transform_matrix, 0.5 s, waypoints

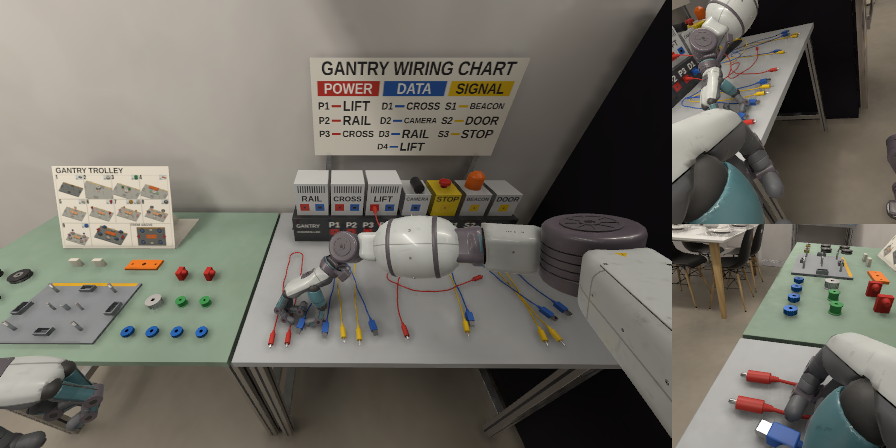R 550 97 0, -46 6 -88, 12 99 0, 13, tips 24 34 133, 26 81 134, 9 54 93. L 295 413 143, -22 -13 -97, -50 86 0, 11, tips 24 -36 133, 26 -81 135, 8 -54 93. Base. Head 0 37. Camera 202 0 607, 80 0 -60, 0 -100 0
right matrix: -0.877 0.125 -0.463 0.550 0.109 0.992 0.061 0.097 0.467 0.003 -0.884 0.000; gripper: 0.013; thumb: 0.024 0.034 0.133; index: 0.026 0.081 0.134; middle: 0.009 0.054 0.093
left matrix: -0.835 -0.503 -0.222 0.295 -0.485 0.865 -0.130 0.413 0.258 -0.001 -0.966 0.143; gripper: 0.011; thumb: 0.024 -0.036 0.133; index: 0.026 -0.081 0.135; middle: 0.008 -0.054 0.093
base: 0.000 0.000 0.000
head: 0.000 0.647

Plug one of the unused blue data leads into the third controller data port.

right matrix: -0.878 0.124 -0.463 0.550 0.113 0.992 0.053 0.096 0.466 -0.006 -0.885 -0.002; gripper: 0.007; thumb: 0.024 0.039 0.133; index: 0.026 0.077 0.135
left matrix: -0.835 -0.503 -0.223 0.296 -0.485 0.865 -0.130 0.413 0.258 -0.001 -0.966 0.143; index: 0.026 -0.080 0.135; middle: 0.008 -0.054 0.094
head: -0.003 0.647
